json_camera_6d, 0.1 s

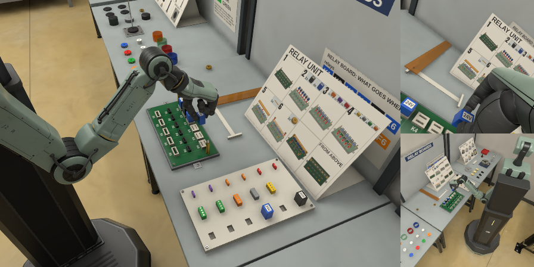R 2 -59 984, 2 71 70, 94 -26 23, 5, tips 18 39 148, 21 72 150, 8 54 76, -13 51 68. Base. Camera 784, -1 -71 -71
{"arm": {"position": [0.002, -0.059, 0.984], "rotation": [-0.344, -0.654, 0.673, 0.938, -0.259, 0.229], "gripper": 0.005, "thumb": [0.018, 0.039, 0.148], "index": [0.021, 0.072, 0.150], "middle": [0.008, 0.054, 0.076], "ring": [-0.013, 0.051, 0.068]}, "base": [0.000, 0.000, 0.000]}

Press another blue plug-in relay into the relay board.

{"arm": {"position": [-0.015, -0.079, 1.019], "rotation": [-0.345, -0.660, 0.667, 0.938, -0.260, 0.227], "gripper": 0.000, "thumb": [0.024, 0.071, 0.134], "index": [0.028, 0.039, 0.135], "middle": [0.008, 0.054, 0.076], "ring": [-0.013, 0.051, 0.068]}, "base": [0.000, 0.000, 0.000]}
